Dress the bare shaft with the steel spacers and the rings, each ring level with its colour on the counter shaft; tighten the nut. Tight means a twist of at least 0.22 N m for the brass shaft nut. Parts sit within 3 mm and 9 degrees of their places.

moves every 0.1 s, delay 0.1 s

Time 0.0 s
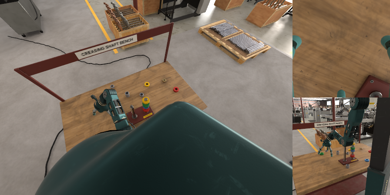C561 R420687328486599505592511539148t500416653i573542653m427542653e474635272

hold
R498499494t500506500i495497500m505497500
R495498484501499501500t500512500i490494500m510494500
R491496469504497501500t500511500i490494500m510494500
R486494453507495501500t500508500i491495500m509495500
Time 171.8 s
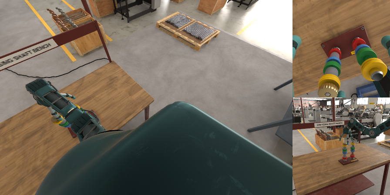C561 R364649318499600500598501478148t500415653i573542652m424544651e434610280

R474500494m504498502
R470498502m507496504
R471497510m511493506
R479497516m515492507
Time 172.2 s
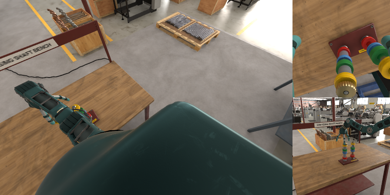C561 R354649316500600499598500479148t500415653i573542652m417548647e428604279

R491497519m516491507
R506498518m511493504
R517498513m504498502
R526499506m497502499
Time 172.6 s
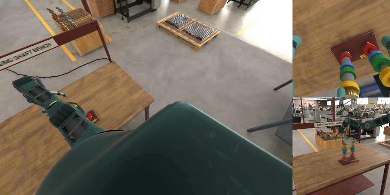C561 R352648322500600499598500478147t500415653i573542652m434538655e425594282

R530501499m492504498
R527503491m489506496
R520504485m486508495
R507503483m487508494
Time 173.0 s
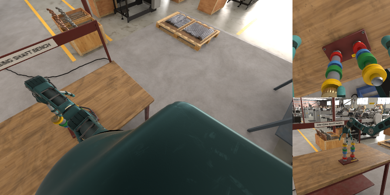C561 R363649322499600500598501478148t500415653i573542652m432539655e432607281

R495502484m493504496
R483501488m500500499
R474500494m503498502
R470498501m507496504
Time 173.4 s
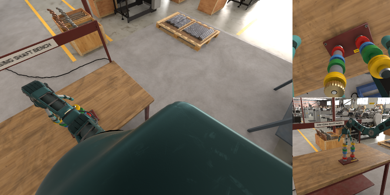C561 R360650316500600499598500479148t500415653i573542652m420546648e432609279

R470496509m511493506
R478497516m515491507
R490497519m516491507
R506498518m511493505
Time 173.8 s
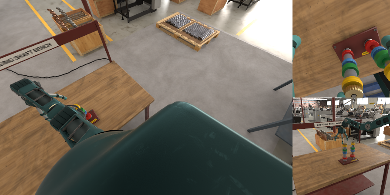C561 R350648319500600499598500478148t500415653i573542652m427542652e425596281

R518498513m503498501
R526500506m496502499
R529502499m492505497
R526503491m489506496
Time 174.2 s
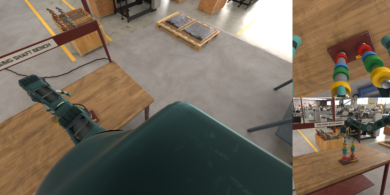C561 R358648324499600500597501478144t500415653i573542652m437536656e428600283

R521504485m485508494
R508502483m486508494
R495502483m492504497
R482501488m501500500
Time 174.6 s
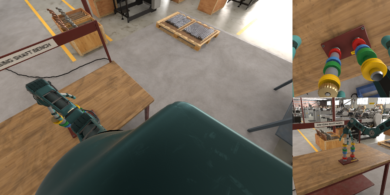C561 R364649319499600500598501478148t500416653i573542652m424544651e434610280

R476500492m504498502
R482498488m507496503
R490498483m511494505
R497500487m509495504
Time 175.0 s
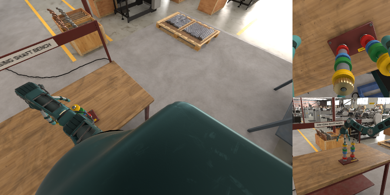C561 R357649313500600500598500478148t500415653i573542652m424544651e430607277

Rm503499501
R501499499m499501500
hold
R501500500500499500500t500503500i497498501m502499500
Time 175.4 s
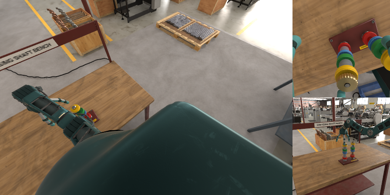C561 R357649310499600500598500478148t500415653i573542652m427542653e430608275

R503500496500494500500t500509500i492495501m508496500
R505500491500488500500t500512500i489494500m510494500
R507500488500478500500t500510499i491495499m509495499
R508500487500468499500t500507499i491495499m509495499
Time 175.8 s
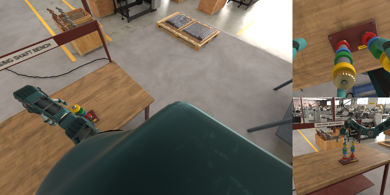C561 R358649308499600500600501491130t500426653i563536653m437537653e431610275

R508500488500459499500t500505500i490494500m509495500
R507500490500452500500t500506500i489494500m510494500
R506500492499447500500t500507500i489494500m511494500
R504500492499446499500t500508500i489494500m510494500
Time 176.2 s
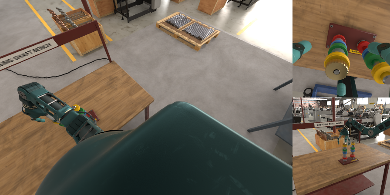C561 R362649303500600501585500553106t500435652i551529652m448530653e431609277

R503500493499450500500t500508500i489494500m510494500
R503500494499458500500t500508500i489494500m510494500
R503499496500467500500t500509500i490494500m510494500
R502499497500475500500t500509500i490494500m510494500
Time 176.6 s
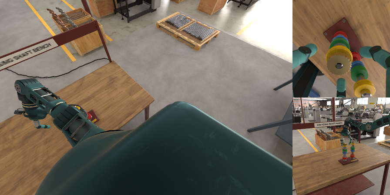C561 R363649300500600500532500595079t500445652i538522652m461523652e426598282

R501499499500485500500t500511500i490494500m510494500
R500500500500492499500t500512500i490494500m511494500
R500500500t500512500i490494500m511494500
Rt500512500i496497500m509495500
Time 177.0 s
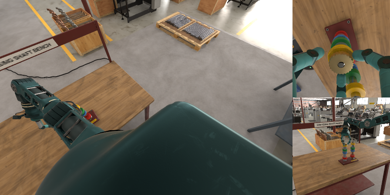C561 R363649300500600500511500599048t500461652i525514653m475515653e422590283

Rt500512500i500500499m505497500
Rt500512500i500500499m500500499
Rt500501499i494497498m506497497
R500501500500502500500t500507496i483490494m516491493
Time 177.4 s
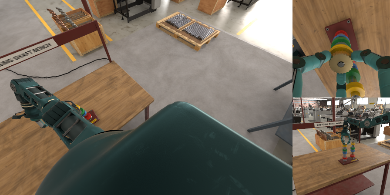C561 R363649300500600500511500599041t500471653i525515652m476514653e422590283

R500501501500511500500t500512494i477487490m523487489
R500500500500522500500t500513495m523487489
R500500500500533501500t500515494i476487488m525486487
R500500500500541501500t500517493i474485486m527485485
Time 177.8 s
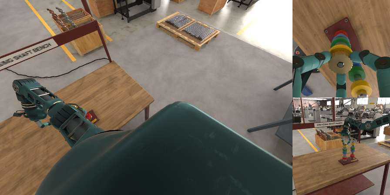C561 R364649300500600500533500594037t500471652i523513652m478513652e424595282

R500500500500544500500t500518492i473485485m528484484
R500500500500544500500
R500499500500544501500
R500499500500544501500
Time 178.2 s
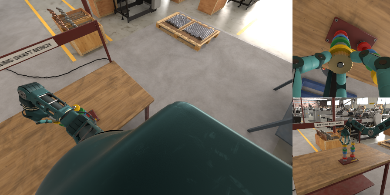C561 R364649300500600500587500549037t500471651i523513652m478513652e433611276

R500499500500544501500
R499499500500543500500
R499499500500536500500
R499499500500526501500
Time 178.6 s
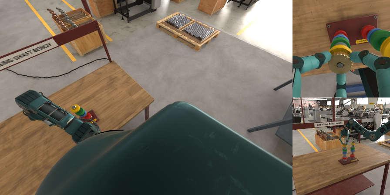C561 R364649300501600500600499497037t500471651i522513652m477513653e435616271

R499500501500515501500
hold
hold
R499497501t500514495i480489490m521487489
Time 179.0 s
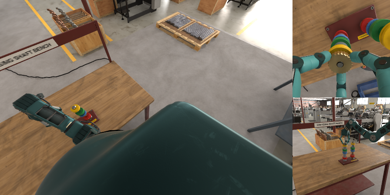C561 R364649300499600499598500479037t500471651i522513652m478513653e435617269

R499494501t500505498i493496497m508495497
R499489501501501501500t500499500i501500500m499500500
R502483501502501503500i501501500
R509479502504500506500t500498500i502501500m500500499
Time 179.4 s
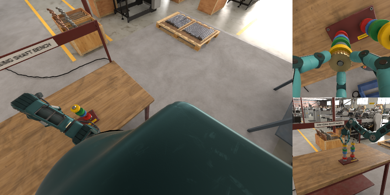C561 R364646300498600500598502478040t500470651i523513652m475514654e436617269

R519481503505500508500t500495500i506503500m496503499
R530480504505500508500t500489501i511506500m489506500
R539479505504500508500t500484501i514508500m485508500
R547482506503499509500t500482501i516509500m484509500
